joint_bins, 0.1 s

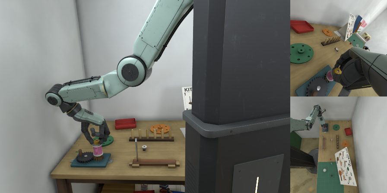R joints -59 26 53 -19 -111 147, 379 339 870, 0 0 -100, 0 -100 0, 19, tips 21 38 148, 31 76 150, 8 77 149, -13 49 75. Torso joints 834. Base. Camera -501 328 1321, 93 -24 -29, -26 -96 -5

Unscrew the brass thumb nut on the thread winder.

123 118 143 115 135 99 8 128 129 128 128 128 128 128 127 128 128 128 127 128 128 128 128
